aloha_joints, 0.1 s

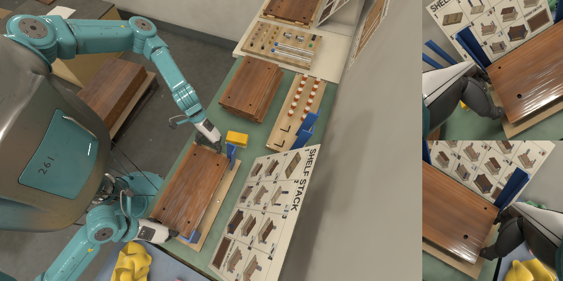R joints 12 28 -43 127 -1 -88 74, 381 -127 69, 1 24 -97, 94 -34 -7, 45, tips 10 6 124, 12 89 125, 6 44 74. L joints 56 48 -76 101 49 -46 45, 480 162 69, -14 -20 -97, -95 31 7, 44, tips 10 -7 124, 12 -88 125, 6 -44 73. Torso joints 363. Base. Camera 583 -166 808, -12 44 -89, 99 13 -6
[0.974, 0.840, -1.329, 1.768, 0.859, -0.807, 0.791, 0.46, 0.010, -0.007, 0.124, 0.012, -0.088, 0.125, 0.006, -0.044, 0.073, 0.214, 0.487, -0.749, 2.209, -0.019, -1.542, 1.295, 0.47, 0.010, 0.006, 0.124, 0.012, 0.089, 0.125, 0.006, 0.044, 0.074, 0.363, 0.000, 0.000, 0.000]

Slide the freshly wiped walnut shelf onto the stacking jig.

[0.983, 0.814, -1.329, 1.745, 0.874, -0.801, 0.777, 0.48, 0.015, -0.006, 0.124, 0.015, -0.089, 0.125, 0.006, -0.044, 0.072, 0.232, 0.480, -0.742, 2.189, -0.002, -1.522, 1.285, 0.48, 0.015, 0.006, 0.124, 0.015, 0.088, 0.125, 0.006, 0.044, 0.074, 0.363, 0.000, 0.000, 0.000]
